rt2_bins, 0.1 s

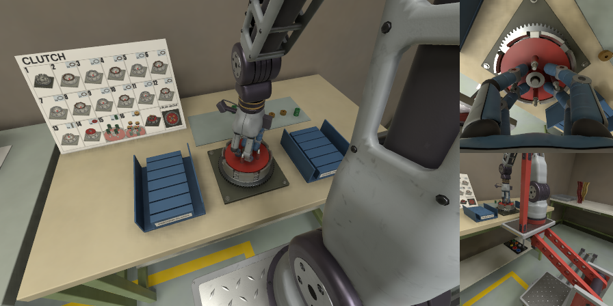R 632 -6 947, 0 0 -100, 70 -71 0, 25, tips 18 -20 147, 18 20 147, -18 20 146, -18 -20 146. Base. Head -19 49. Camera 287 165 1374, 62 -21 -76, -32 -95 0

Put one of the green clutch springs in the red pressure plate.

0 129 128 136 128 128 126 205 128 128 128 128 128 128 128 128 128 128 128 128 128 128 128 128 128
